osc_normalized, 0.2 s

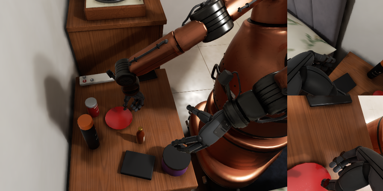R 553 -22 44, 40 21 -89, -79 -41 -45, 25, tips 12 20 105, 18 58 105, 3 58 105, -10 58 102. L 432 238 302, 53 -60 -60, -51 -79 34, 81, tips 13 10 103, 18 -89 104, 3 -89 105, -11 -90 102. Camera 572 507 785, -9 -61 -78, -99 14 0

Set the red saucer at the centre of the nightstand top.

[-0.006, -0.004, -0.029, 0.000, 0.000, 0.000, 0.37, 0.000, 0.000, 0.000, 0.000, 0.000, 0.000, 0.000, 0.000, 0.000, 0.000, 0.000, 0.000, 0.000, 0.000, 0.000, 0.000, 0.000, 0.000, -1.00, 0.000, 0.000, 0.000, 0.000, 0.000, 0.000, 0.000, 0.000, 0.000, 0.000, 0.000, 0.000]
